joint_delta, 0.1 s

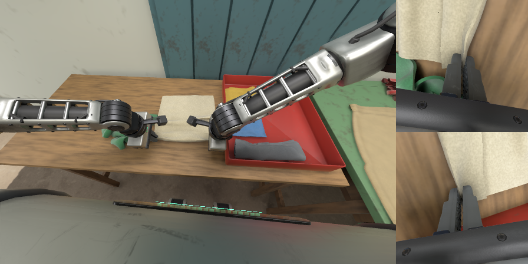R joints 98 13 -128 117 60 -53 24, 356 -25 821, 26 11 -96, 97 2 26, 5. L joints 68 62 -100 130 49 -66 -11, 346 199 820, 26 -10 -96, -97 -4 -26, 5. Torso joints 411. Base. Head 5 58. Camera 108 6 1269, 53 5 -85, 9 -100 0

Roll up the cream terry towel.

R505505500504507501495495 L507502503499516498492495 B500500500
